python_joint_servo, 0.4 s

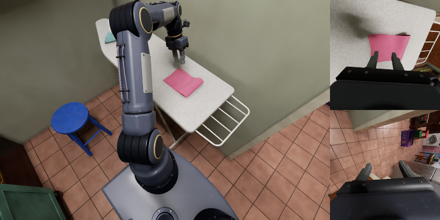R joints 17 4 -2 131 -164 1 47, 443 -316 1009, 68 0 -73, 73 0 68, 80. L joints 35 37 7 63 -5 79 -29, 500 450 986, 0 -32 -95, -1 -95 32, 38. Torso joints 538. Camera 18 50 1536, 35 37 -86, 73 -69 0
right.servo_j([0.301, 0.063, -0.037, 2.287, -2.864, 0.023, 0.812])
right.gripper.move(0.080)
left.servo_j([0.606, 0.650, 0.118, 1.108, -0.092, 1.371, -0.501])
left.gripper.move(0.038)
torso.move(0.538)

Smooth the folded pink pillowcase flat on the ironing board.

right.servo_j([0.300, 0.062, -0.038, 2.287, -2.863, 0.022, 0.812])
left.servo_j([0.316, 0.603, 0.036, 1.385, -0.291, 1.097, -0.165])
left.gripper.move(0.006)
